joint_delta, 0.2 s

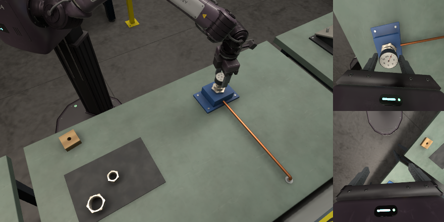R joints 147 8 -103 94 -84 56 172, 375 24 1197, 0 0 -100, 0 100 0, 110. L joints 31 129 -101 66 -38 53 -6, -46 779 969, 0 0 -100, 83 56 0, 58. Torso joints 700. Base. Camera 598 789 1642, -52 -20 -83, -35 94 0

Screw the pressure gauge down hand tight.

L549493520474401476683500 B500500500
